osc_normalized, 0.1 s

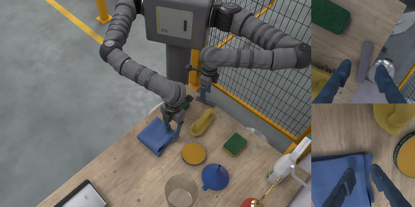R 559 130 58, 13 3 -99, 38 92 8, 28. L 317 222 71, 0 0 -100, -99 17 0, 44. Camera 1100 289 1086, -53 -22 -82, -33 94 -5

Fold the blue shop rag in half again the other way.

[-0.004, 0.002, -0.019, 0.000, 0.000, 0.000, 0.55, 0.000, 0.000, 0.000, 0.000, 0.000, 0.000, 0.29]
